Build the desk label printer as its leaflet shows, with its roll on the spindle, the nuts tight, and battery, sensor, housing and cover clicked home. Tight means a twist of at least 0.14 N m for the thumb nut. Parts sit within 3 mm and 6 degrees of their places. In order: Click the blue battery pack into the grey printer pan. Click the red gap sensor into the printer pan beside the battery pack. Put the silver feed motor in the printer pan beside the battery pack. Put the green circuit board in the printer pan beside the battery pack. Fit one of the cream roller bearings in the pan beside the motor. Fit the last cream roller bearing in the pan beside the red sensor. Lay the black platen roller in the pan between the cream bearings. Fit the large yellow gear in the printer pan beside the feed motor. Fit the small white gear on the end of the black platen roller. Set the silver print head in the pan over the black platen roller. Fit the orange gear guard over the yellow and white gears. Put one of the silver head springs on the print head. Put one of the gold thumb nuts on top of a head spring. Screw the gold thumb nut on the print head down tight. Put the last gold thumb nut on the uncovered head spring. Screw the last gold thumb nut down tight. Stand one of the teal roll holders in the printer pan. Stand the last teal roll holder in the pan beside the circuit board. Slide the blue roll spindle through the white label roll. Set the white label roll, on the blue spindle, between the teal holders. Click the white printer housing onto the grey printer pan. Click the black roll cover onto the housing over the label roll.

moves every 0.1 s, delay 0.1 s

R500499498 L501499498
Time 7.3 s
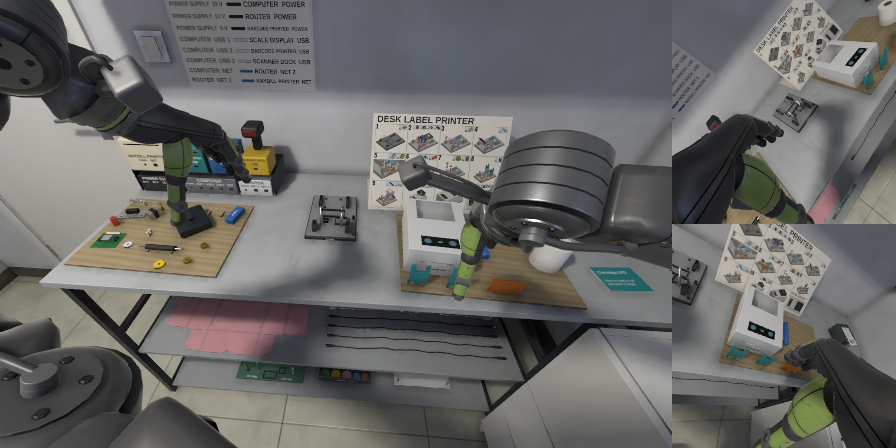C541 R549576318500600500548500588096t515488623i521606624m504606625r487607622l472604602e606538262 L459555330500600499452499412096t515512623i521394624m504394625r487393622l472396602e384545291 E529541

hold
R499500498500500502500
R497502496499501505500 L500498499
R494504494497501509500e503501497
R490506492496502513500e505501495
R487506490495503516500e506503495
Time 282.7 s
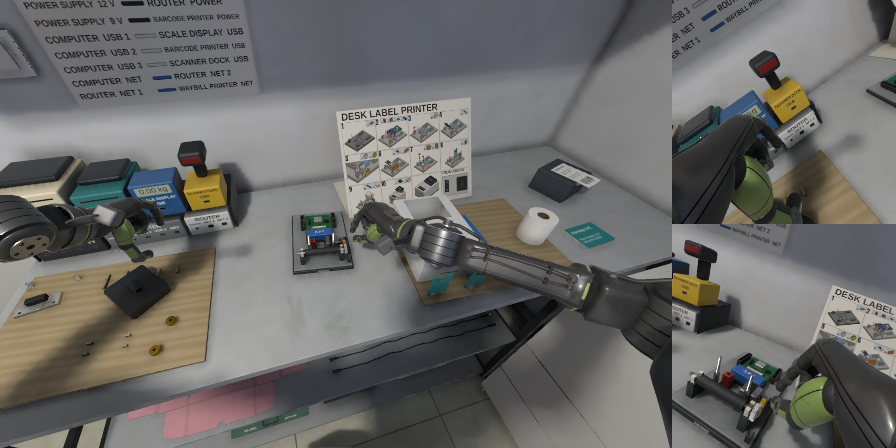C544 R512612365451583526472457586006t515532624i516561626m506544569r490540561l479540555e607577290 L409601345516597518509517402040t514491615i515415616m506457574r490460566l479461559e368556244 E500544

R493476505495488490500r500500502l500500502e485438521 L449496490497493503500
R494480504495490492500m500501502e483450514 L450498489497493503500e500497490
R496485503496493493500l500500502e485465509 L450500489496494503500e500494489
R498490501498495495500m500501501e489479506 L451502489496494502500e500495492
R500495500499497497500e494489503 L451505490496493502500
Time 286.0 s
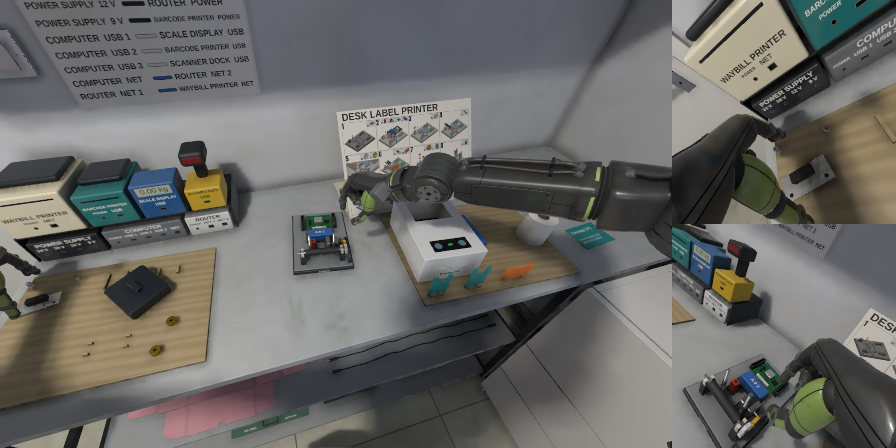C544 R508601367466594508446474580018t515524624i515570625m506544574r490540566l479539560e599546300 L337626331500600499543499410096t515512623i523398626m506394625r490460566l479461559e368555240 E500544

Lt500486501m500512500
L501500499t499488500i500508499m500512500
L502502499t499487500i500510500m500512500
L502504499t500487500i500511500m500512500
L501509499t500489500i500512500m500512500
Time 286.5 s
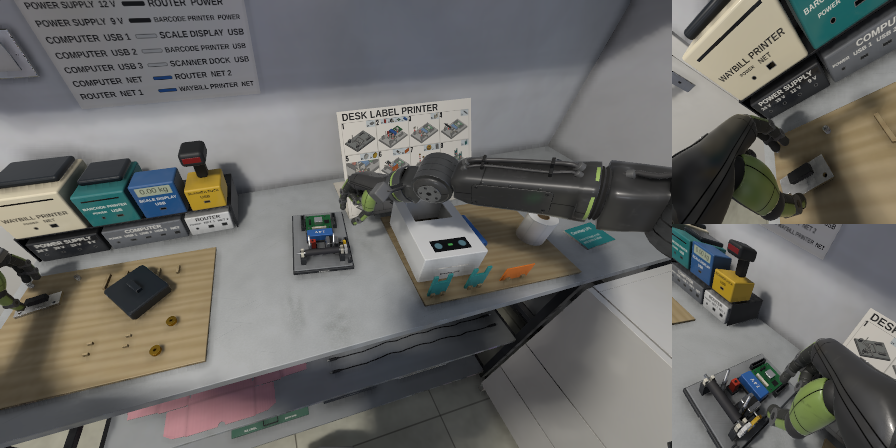C544 R508601367466594508446474580018t515524624i515570625m506544574r490540566l479539560e599546300 L337627331500600499543499410058t515488625i524414626m506414625r490460566l479461559e368555240 E500544

L501513499t500491500i500511500m500512500
L501512499t500496500i500508500m500508500
L501507499t501496499i500503499m500503499r500500499
L501502499t500498500i500505500m500504500r499500500
Lt500496499i500504499m500503499r500500499
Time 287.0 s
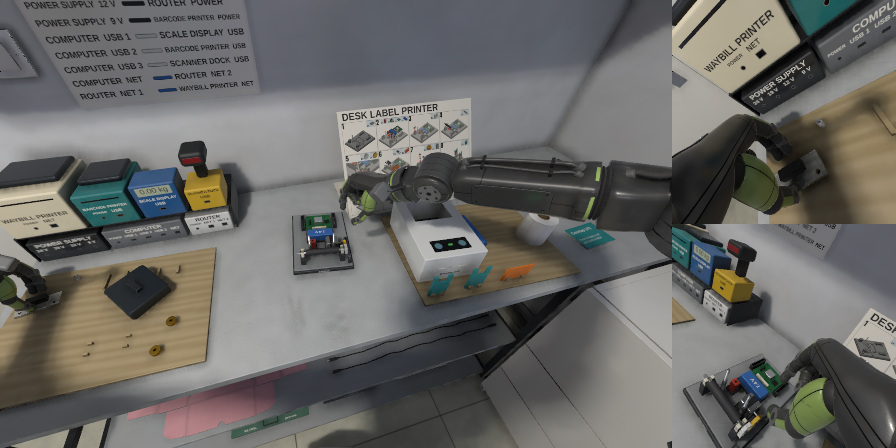C544 R508601367466594508446474580018t515524624i515570625m506544574r490540566l479539560e599546300 L337633331500600499543499410035t515477624i524427625m506427625r490460566l479461559e368557242 E500544

L501499499t501488497i499507499m500507498r500500497l500500498
Lt500496500i500505500m500505500r500500501l500500501
Li500503501m500503501r500500501l500500501
Lt499502502i500502501m500502502
Lt500498500i500504500m500504500
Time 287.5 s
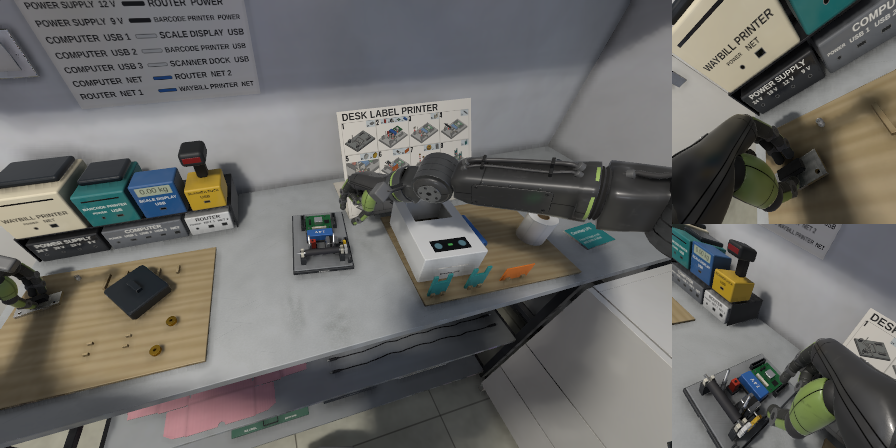C544 R508601367466594508446474580018t515524624i515570625m506544574r490540566l479539560e599546300 L337633331500600499543499410022t515471624i524434625m506434625r490460566l479461559e368557242 E500544

Lt500496500i500505500m500505500
Lt500495500i500505500m500506500
Li500505500m500505500
Lt500496500i500506500m500505500
Lt500501500i500506500m500501500
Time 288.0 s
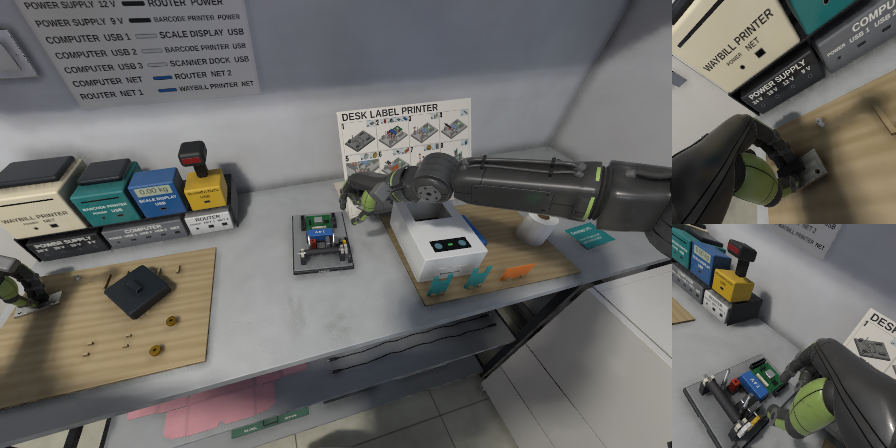C544 R508601367466594508446474580018t515524624i515570625m506544574r490540566l479539560e599546300 L337633331500600500543499410012t515468625i524441626m506441626r490460566l479461560e368557242 E500544

L501498499t500495499i500502499m500503499
Lt501486495i499505497m500506497r500500497l500500498
Lt502477492i498507496m500509495l501500497
Li498509496m499509495r500500497
Li498511496m499510495r500500497l501499497
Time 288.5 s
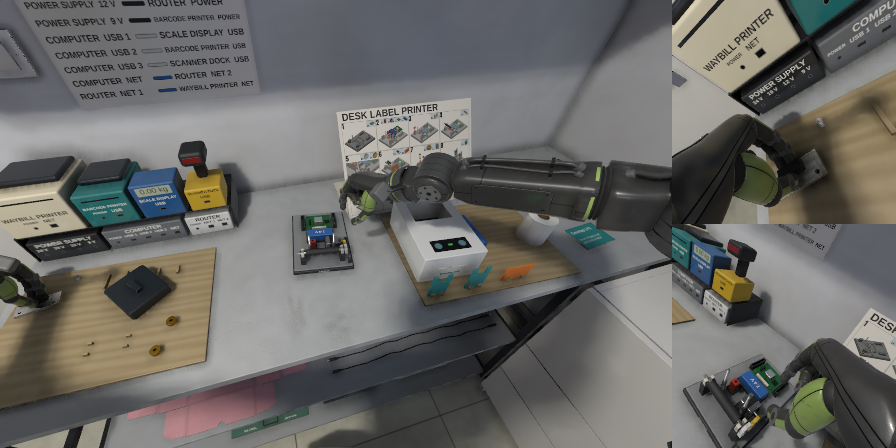C544 R508601367466594508446474580018t515524624i515570625m506544574r490540566l479539560e599546300 L337633331500600499543499410009t515466624i524442625m507442625r490460563l479461557e368557242 E500544

Lr500500497
Lr500500497l500500498
Lt502479492r500500497l500500498
L501496499
L502491499r500499497l500499498
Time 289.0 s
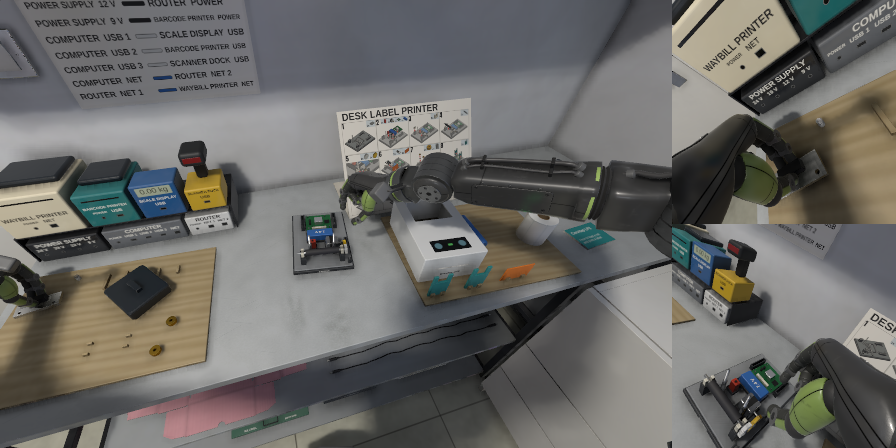C544 R508601367466594508446474580018t515524624i515570625m506544574r490540566l479539560e599546300 L337633331500600499543499410009t515466624i524443625m506442625r490460559l479460554e368557242 E500544

L503484500501502500500
L506478500501506500500
L509473500500511500500r499499499l500499499
L512471500500515500500
L515473501500517500500
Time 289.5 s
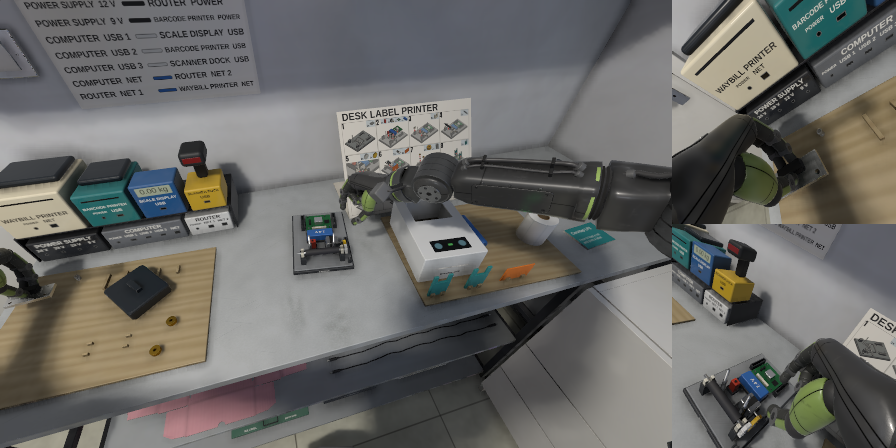C544 R508601367466594508446474580018t515524624i515570625m506544574r490540566l479539560e599546300 L340623332500600500532500405009t515466624i524442625m506442625r490459557l478459552e368555239 E500544

L516474502500518500500r500498499l500500499
L517477502500519500500
L519480502500519500500
L520482502500518499500
L521484502500518499500
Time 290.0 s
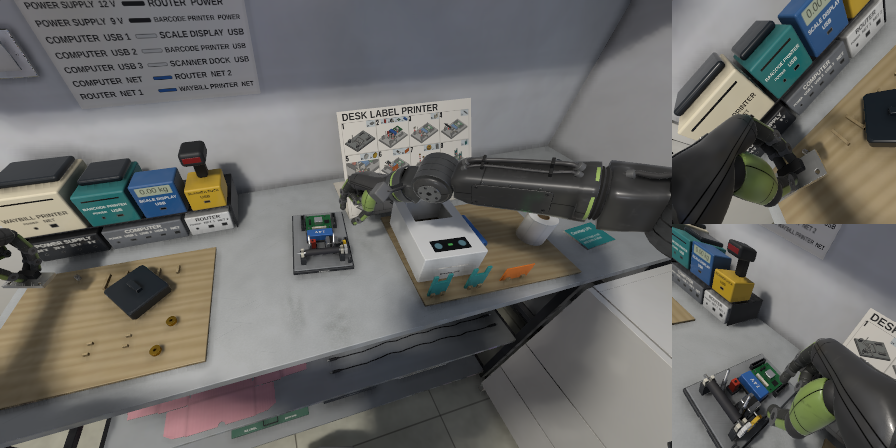C544 R508601367466594508446474580018t515524624i515570625m506544574r490540566l479539560e599546300 L348612333500600500501500400009t515466624i524442625m506442625r490457556l478458551e368553238 E500544

L521485502500519500500
L522487502500519500500
L523488503500518500500
L524489503500518500500
L525490503500518500500
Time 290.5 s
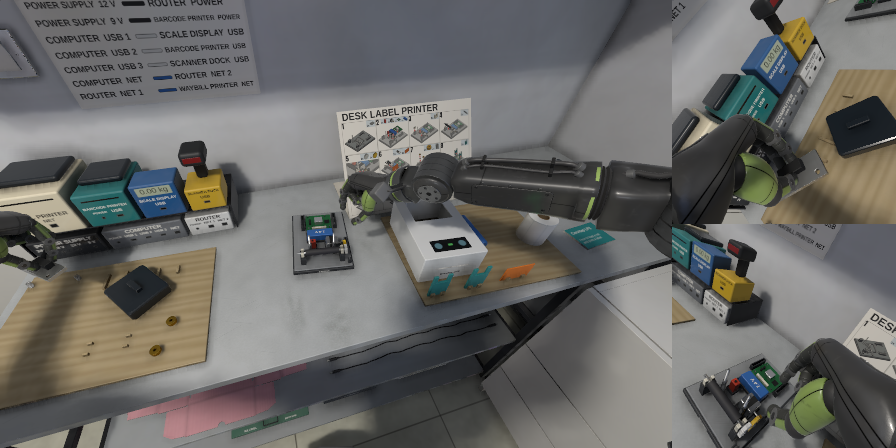C544 R508601367466594508446474580018t515524624i515570625m506544574r490540566l479539560e599546300 L359605335500600500466500406009t515466624i524442625m506442625r490457556l478458551e368554241 E500544

L526491503500518500500
L526492502500519499500
L526492503500519499500
L527494503500518500500e502502516
L528495503500518500500e502500516
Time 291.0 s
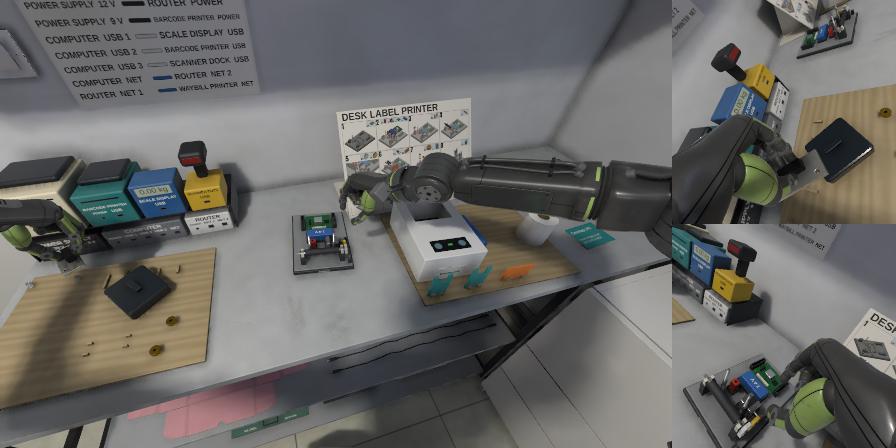C544 R508601367466594508446474580018t515524624i515570625m506544574r490540566l479539560e599546300 L373601337501600500435500424008t515466624i524442625m506442625r490457556l478458551e369557248 E500544

L528495503500518500500
L527496503500518500500
L528497503500518500500
L528497503500518500500
L528498503500519500500
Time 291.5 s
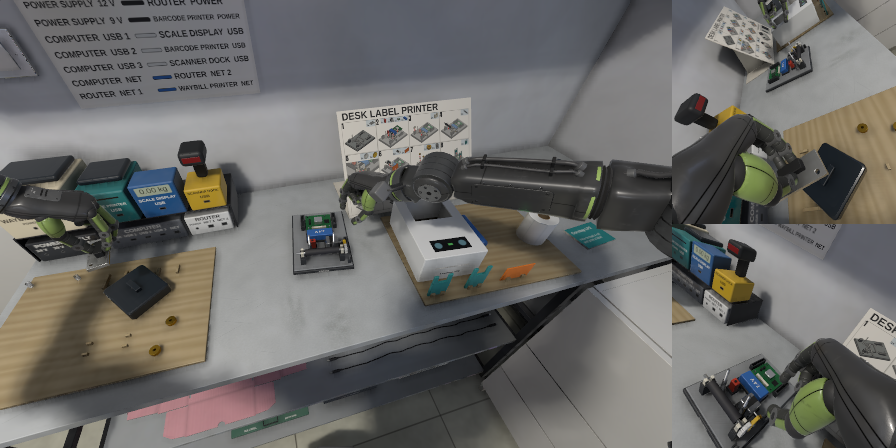C544 R508601367466594508446474580018t515524624i515570625m506544574r490540566l479539560e599546300 L389599339500600500412500453008t515466624i524442625m506442625r490457556l478458551e371557256 E500544

L528499503500519500500
L528499503500518500500
L528499503500518500500
L528500503500518500500t503479492
L528500503500518500500
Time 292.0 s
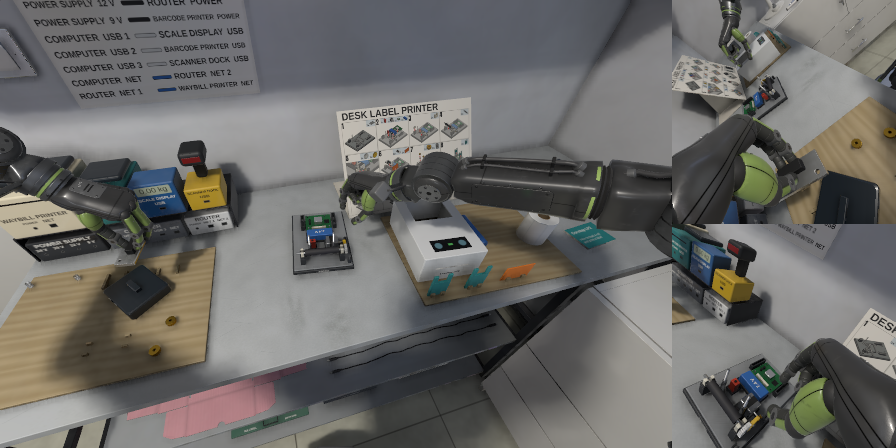C544 R508601367466594508446474580018t515524624i515570625m506544574r490540566l479539560e599546300 L404599341500600500401500487008t515466624i524442625m506442625r490457556l478458551e375559268 E500544

L527500503500518500500
L526500503500518500500
L526501502500518500500
L526502502500519500500e516498523
L525502502500519500500e518500524
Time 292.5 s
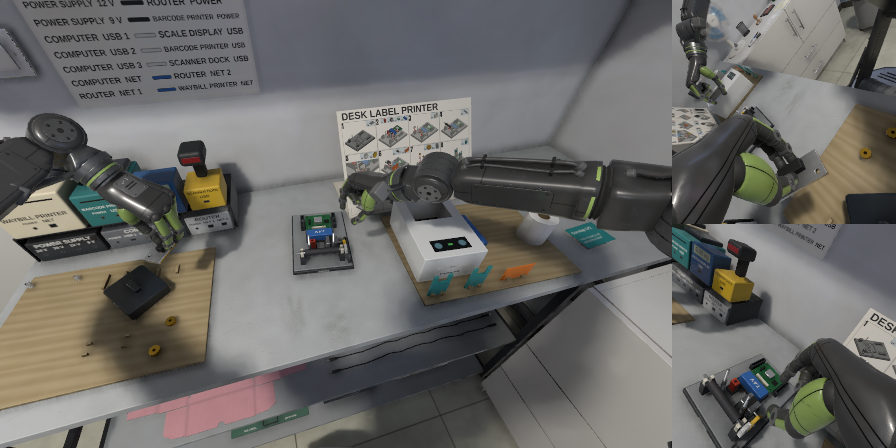C544 R508601367466594508446474580018t515524624i515570625m506544574r490540566l479539560e599546300 L418601343500600499403500522008t516466624i524442625m506442625r490457556l478458551e382561279 E500544

L525501503500518500500e519500523
L524502502500518500500e520501523
L523501502500518501500
L523501502500518501500
L522501502500518500500
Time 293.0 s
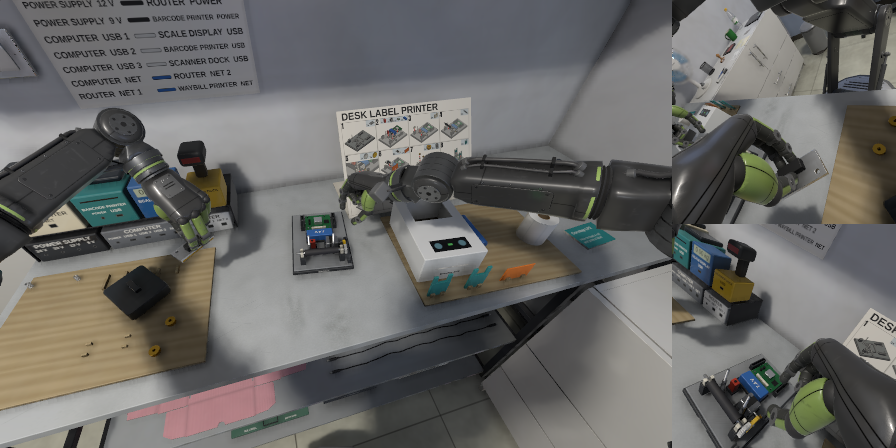C544 R508601367466594508446474580018t515524624i515570625m506544574r490540566l479539560e599546300 L431602345500600499416500555008t516466624i524442625m506442625r490457556l478458551e392562291 E500544

L520502502500518500500
L519502501500518500500e521495516
L518503501501519500500e520487516
L517503501501519500500e521488515
L516503501500517500500e522493514
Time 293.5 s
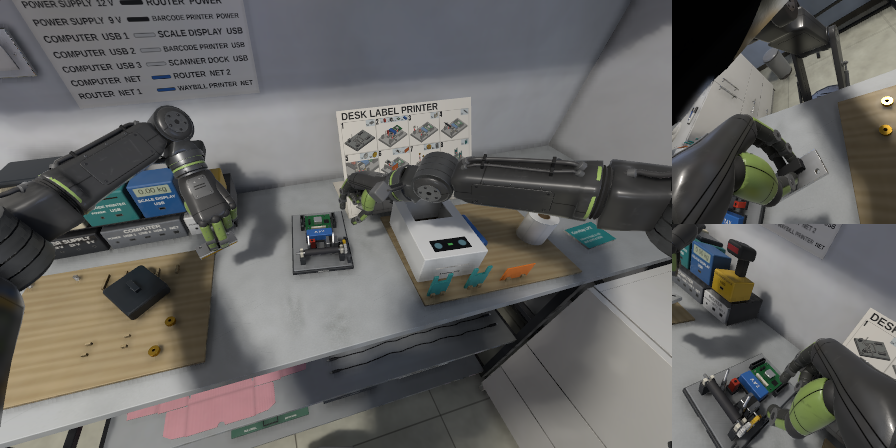C544 R508601367466594508446474580018t515524624i515570625m506544574r490540566l479539560e599545300 L441604347500600500441500581008t516466624i524442625m506442625r490457556l478458551e403559300 E500544

L514503500500517500500e521493513
L511502500500514500500e517492509
L508501500501510500500e512493506
L504500500501506500500
L502499499
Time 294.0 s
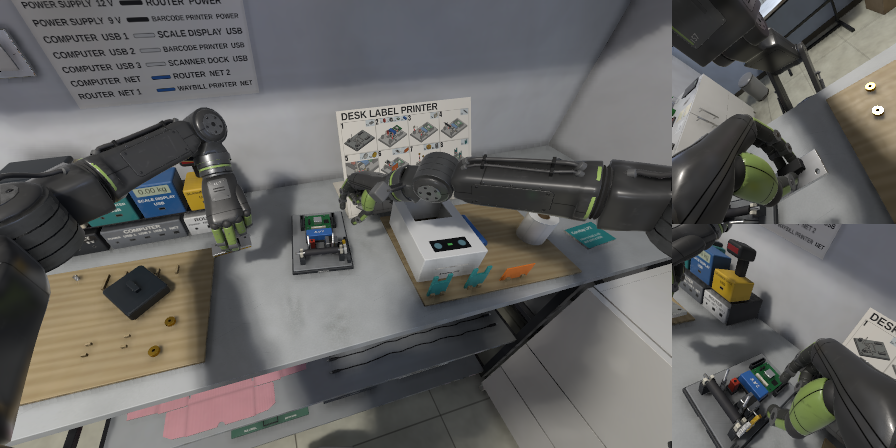C544 R508601367466594508446474580018t515524624i515570625m506544574r490540566l479539560e599545300 L447606348500600500464500593008t516466624i524442625m506442625r490457556l478458551e411555305 E500544

Lm499509496
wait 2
L500499498
B500500499
B502496490
B504489473
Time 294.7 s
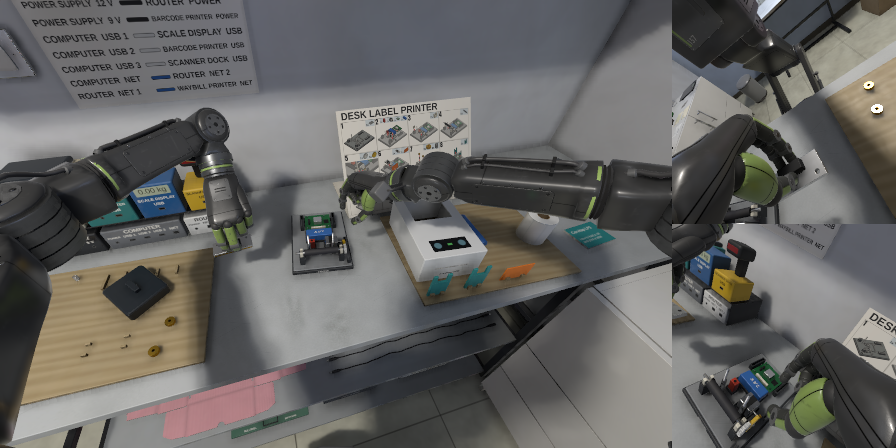C544 R508600367466594508446474580018t515524624i515570625m506544574r490540566l479539560e599545300 L447606348500600500465500593009t516466624i524442625m506442625r490457556l478458551e412555305 E500544

B506483456
B507479445
B508477441
L501498498500500501500 B508479446
B506483457
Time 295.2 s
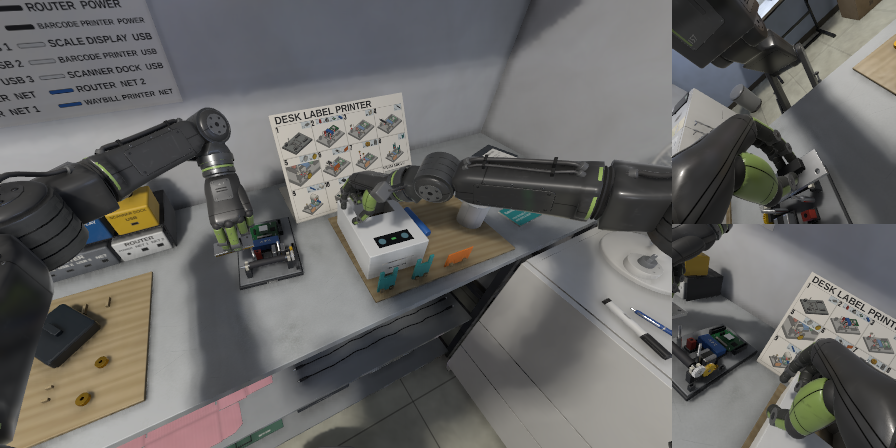C544 R508601367466594508446474580018t515524624i515570625m506544574r490540566l479539560e596546301 L447606347500600500465500594009t515466624i524442625m506442625r490457556l478458551e409555303 E500544

B503490474
hold
hold
hold
hold
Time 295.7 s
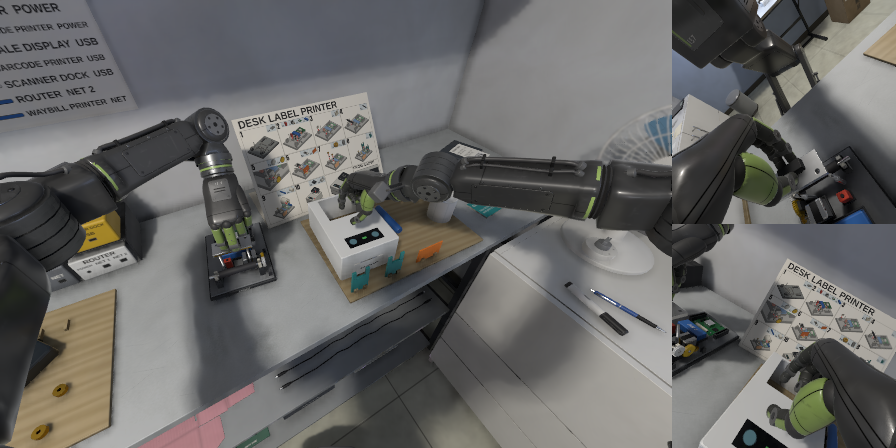C544 R508600367466594508446473580018t515524624i515570625m506544574r490540566l479539560e599545300 L447606347499600500464500593009t516466624i524442625m506442625r490457556l478458551e412555306 E500544

L503499500
hold
hold
Li497512495
hold
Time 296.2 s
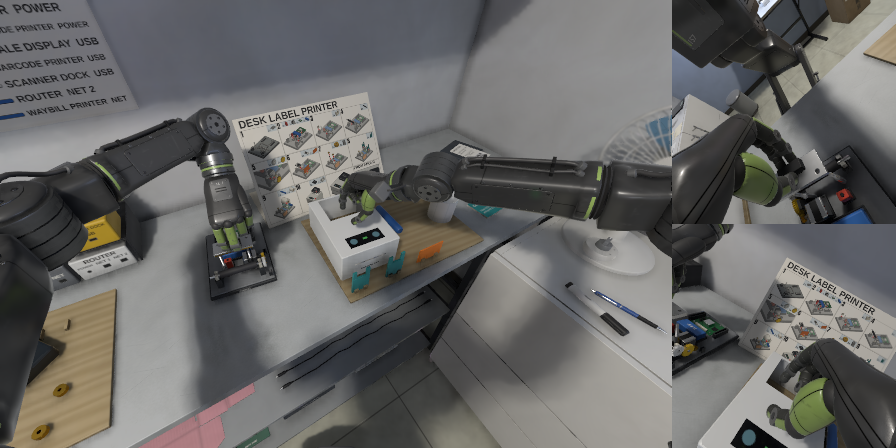C544 R508601367466594508446474580018t515524624i515570625m506544574r490540566l479539560e598546300 L447606348499600500464500593009t515466624i524442625m506442625r490457556l478458551e412555305 E500544

hold
L500502499
L500506499
L500508499
L499508499
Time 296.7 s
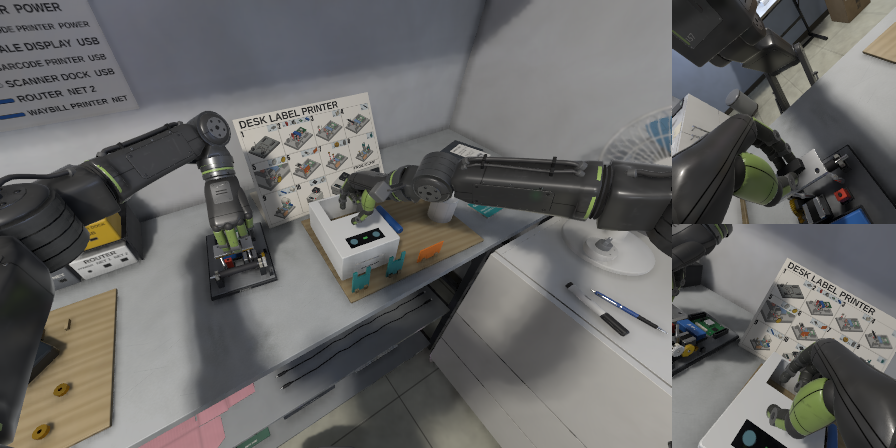C544 R508601367466594508446474580018t515524624i515570625m506544574r490540566l479539560e599545300 L447608348499600500464500593008t515466624i523442625m506442625r490457556l478458551e412556306 E500544

L499507499
L500506498
L500503498
hold
hold
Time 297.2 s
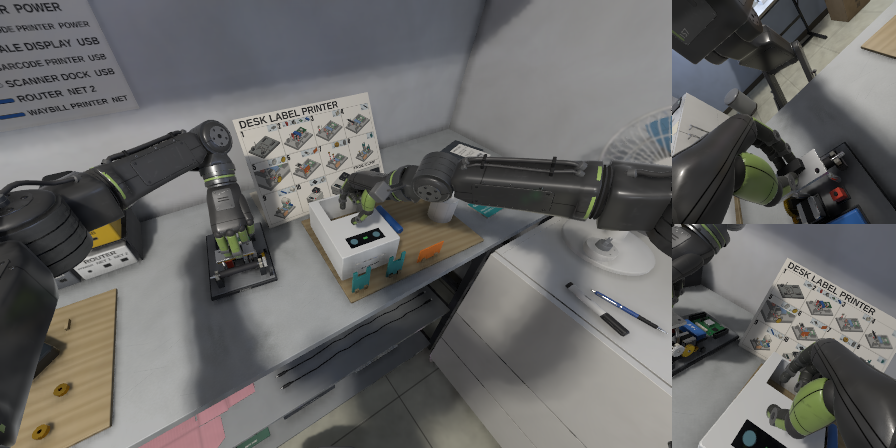C544 R508601367466594508446474580018t515524624i515570625m506544574r490540566l479539560e599545300 L446612348499600500464500593008t515466624i523442625m506442625r490457556l478458551e412558305 E500544

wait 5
L499499498
L499501498501500501500
L499502498
L499502498501500501500t501479492m500508497
L499502498
hold
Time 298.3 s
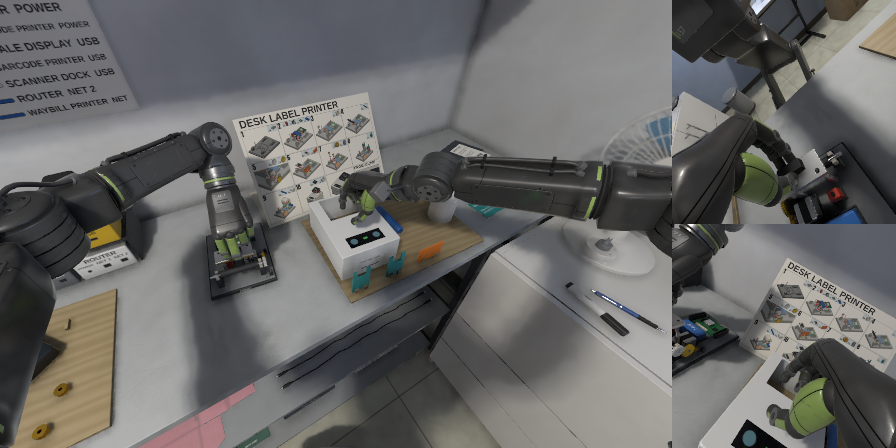C544 R508601367466594508446474580018t515524624i515570625m506544574r490540566l479539560e599545300 L446613347498600501465499593008t515466624i523442625m506442625r490457556l478458551e412558305 E500544

hold
hold
hold
L501500498
L501501498
L501502498
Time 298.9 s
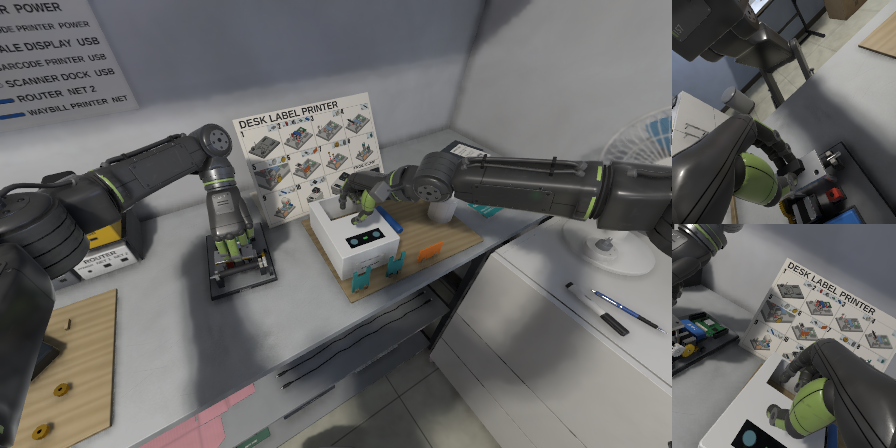C544 R508601367466594508446474580018t515524624i515570625m506544574r490540566l479539560e599545300 L446613347498600501464498593009t514466624i523443625m506442626r490457556l478458551e411558305 E500544

L501503498t503480493i499511496m500510496
L500498499
hold
hold
L500499498
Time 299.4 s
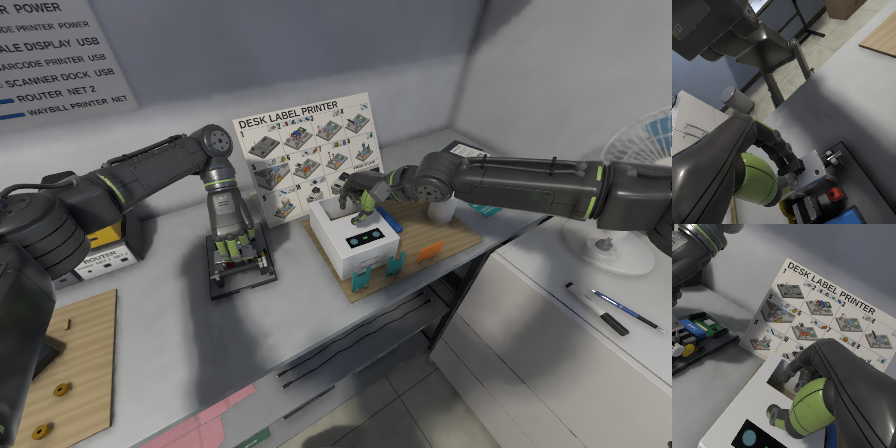C544 R508601367466594508446474580018t515524624i515570625m506544574r490540566l479539560e599546300 L446614347498600501464498593008t515466624i524443625m507442626r490457556l478458551e411558305 E500544

hold
Lt504479492m499510495
hold
L500500498
L500502498
L500503498
L500504498
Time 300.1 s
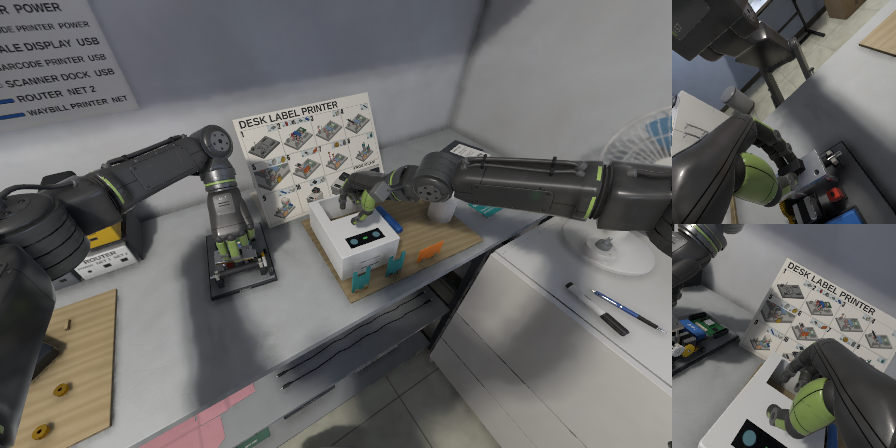C544 R508601367466594508446474580018t515524624i515570625m506544574r490540566l479539560e599545300 L446614347498600501464498593008t515466624i524443625m507442626r490457556l478458551e411559305 E500544

L499506498
L499498498
hold
hold
hold
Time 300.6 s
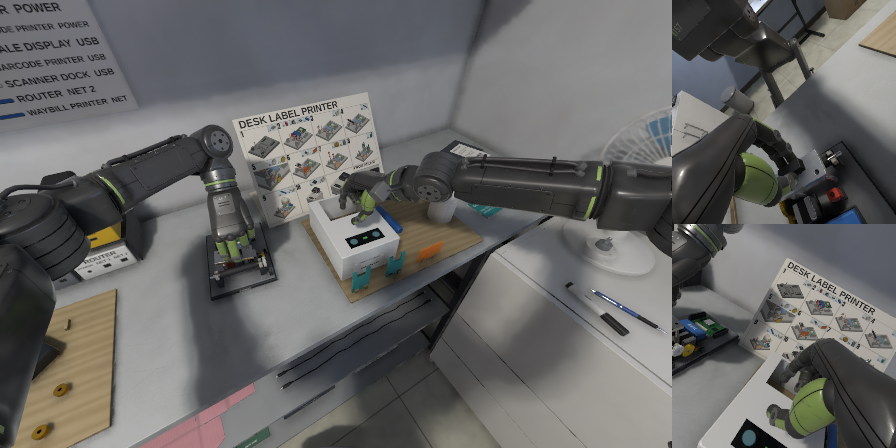C544 R508601367466594508446474580018t515524624i515570625m506544574r490540566l479539560e599546300 L446614347498600501465498593008t515466624i524443625m507442626r490457556l478458551e411559305 E500544

hold
hold
L500500499
hold
L501499499
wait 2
L500500499
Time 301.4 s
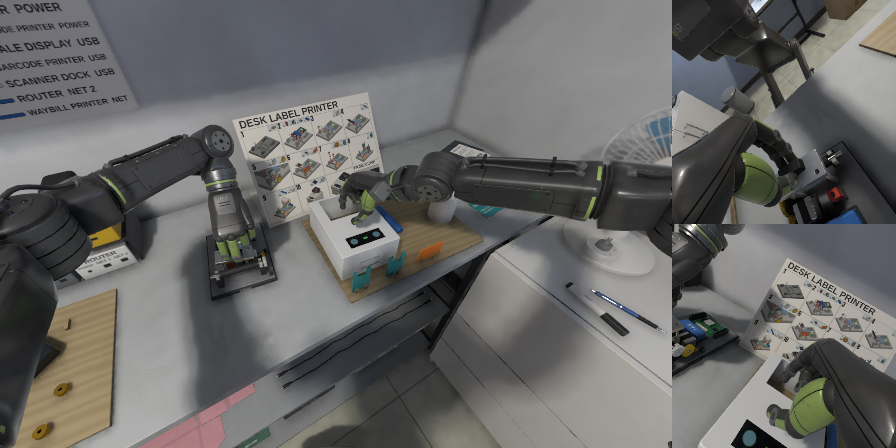C544 R508600367466594508446474580018t515524624i515570625m506544574r490540566l479539560e599545300 L446614347498600501465498593008t515466624i524443625m507442626r490457556l478458551e412559305 E500544

L500501499
L500502499t505479493i497511496
hold
L499502499
hold
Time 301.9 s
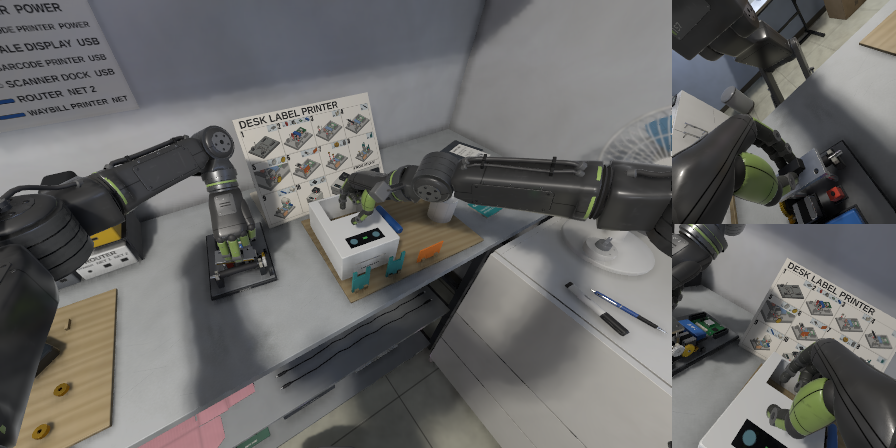C544 R508601367466594508446473580018t515524624i515570625m506544574r490540566l479539560e599546300 L446614347498600501465498593008t516465624i523442625m507442626r490457556l478458551e412559305 E500544

Lm498511494
L499501498
hold
hold
L499501498501499499500
L499501497501498498500
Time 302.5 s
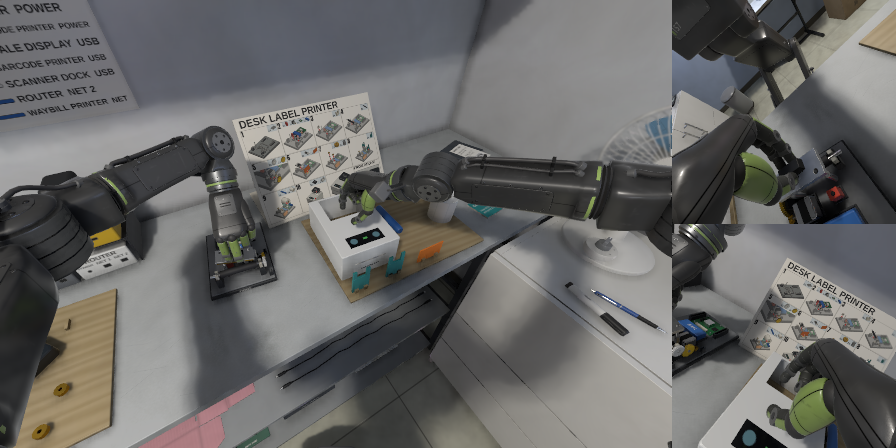C544 R508601367466594508446474580018t515524624i515570625m506544574r490540566l479539560e599546300 L446614347498600501465498594008t515466624i523442625m505442626r490457556l478458551e412559305 E500544

L499501497500498498500
L499501497500498498500
L499501497500498498500
L499500497500498499500
L500499498
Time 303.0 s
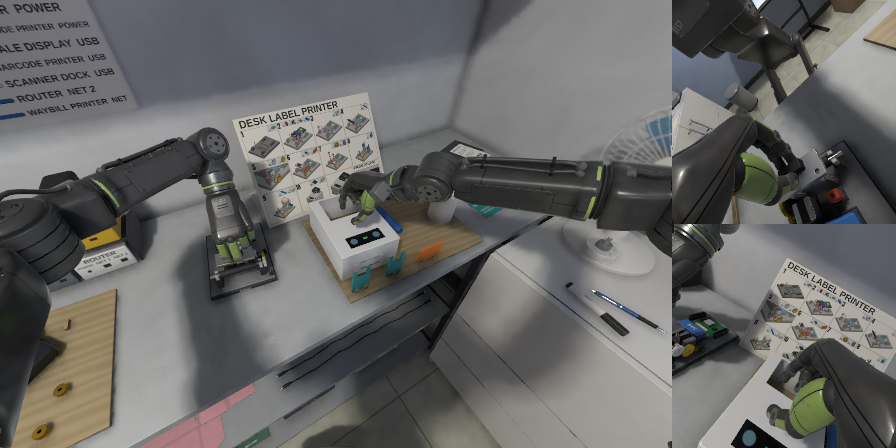C544 R508601367466594508446474580018t515524624i515570625m506544574r490540566l479539560e599545300 L446615347501600502462498592009t516466624i523443625m505442625r490457556l478458551e409560304 E500544

hold
hold
L500499498500500499500
L500499498500501498500
L499500499500501497500t504479492i498510496
